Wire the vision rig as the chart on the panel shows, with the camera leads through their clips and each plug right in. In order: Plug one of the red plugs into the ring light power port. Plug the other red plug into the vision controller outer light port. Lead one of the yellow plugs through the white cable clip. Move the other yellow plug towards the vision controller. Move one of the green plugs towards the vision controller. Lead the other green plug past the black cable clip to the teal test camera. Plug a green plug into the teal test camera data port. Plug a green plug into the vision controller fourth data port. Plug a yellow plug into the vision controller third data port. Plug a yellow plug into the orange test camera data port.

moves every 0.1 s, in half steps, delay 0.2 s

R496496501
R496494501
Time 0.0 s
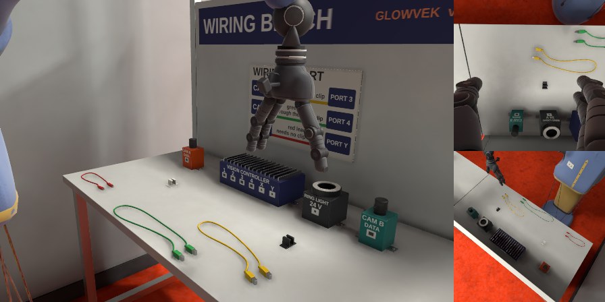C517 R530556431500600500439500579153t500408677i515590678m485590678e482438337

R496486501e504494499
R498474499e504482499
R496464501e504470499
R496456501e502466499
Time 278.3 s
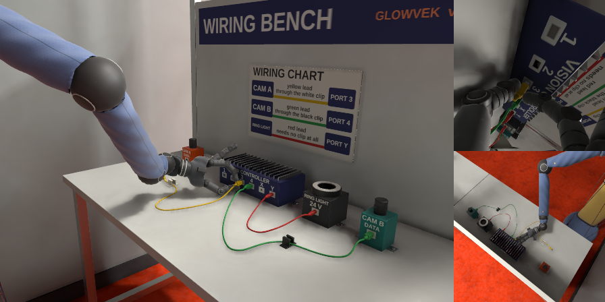C517 R507621562593529521516414548068t500473681i515627655m485500667e427522452

hold
hold
R501496504
R504496505
hold
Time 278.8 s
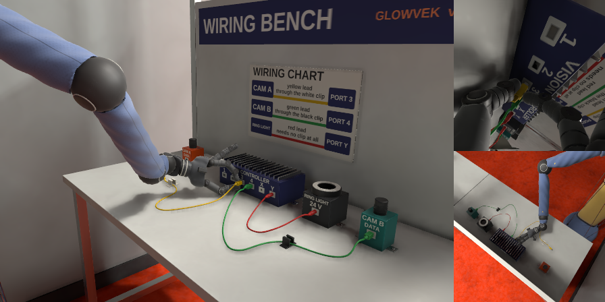C517 R507621562593529521516414548068t500473681i515627655m485500668e427522453

hold
hold
R501496504495500506500
R501496502491500511500
hold
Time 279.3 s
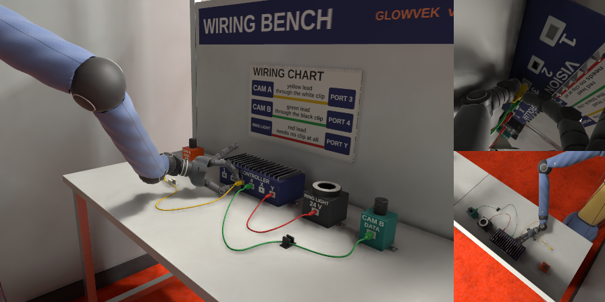C517 R508621563593530520517414548068t500473681i515627655m485500668e427522452

R498496501
hold
hold
hold
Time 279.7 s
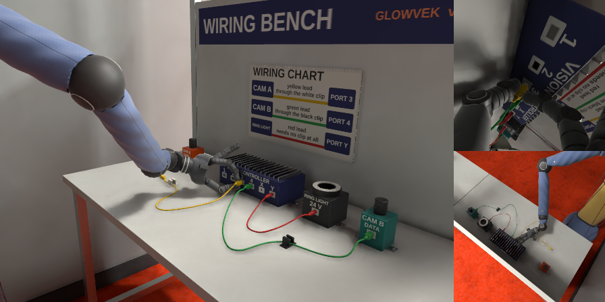C517 R508620563592534519520417551068t500473681i515627655m485500668e427521450

R498496501
hold
hold
Rt500496500m500506505
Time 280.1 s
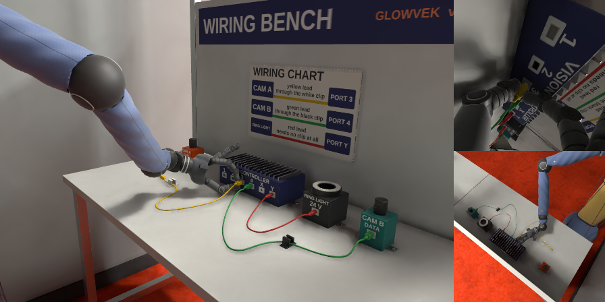C517 R508620563592534519520417551068t500473681i515627655m485500668e427521450

Rt500485498m500518508
Rt500488497m500518508
Rt500488497m500518506
Rt500501499m500512505
R496494501t500505500m500512505
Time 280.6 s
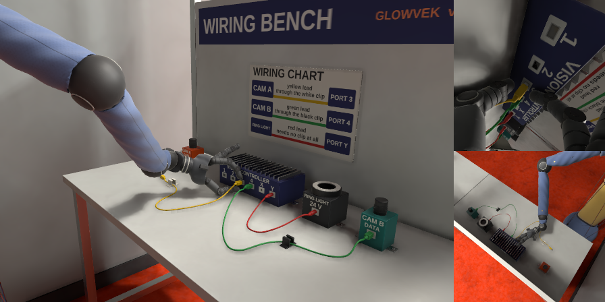C517 R508620562592535519521417551087t500461679i515627655m485513674e427521450

R497494503500500500500t500511501m500512505
Rm500513505
Rm500513505
Rm500514505
